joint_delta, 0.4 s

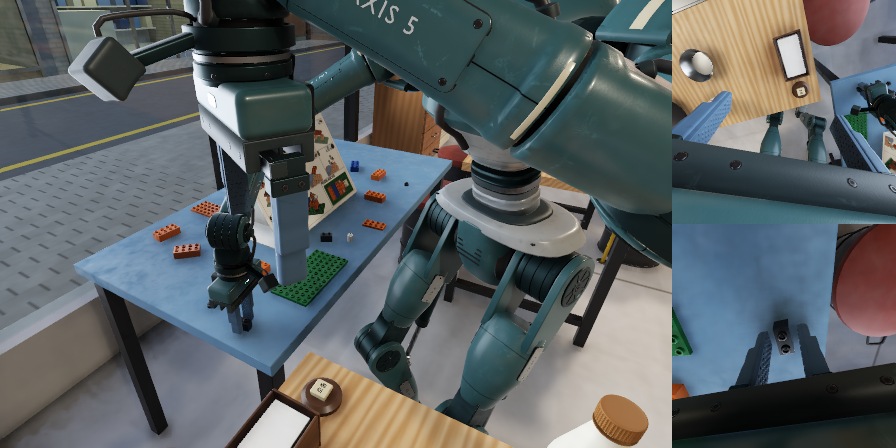R joints 56 28 -89 75 -116 69 -77, 469 -150 19, 0 0 -100, 77 64 0, 30. L joints 86 30 -62 84 83 -115 51, 512 169 410, 0 0 -100, 0 -100 0, 110. Torso joints 426. Base. Camera 598 439 575, -44 -75 -50, -87 50 0

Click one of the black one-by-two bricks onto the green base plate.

R499501500500500499500470 B500500500
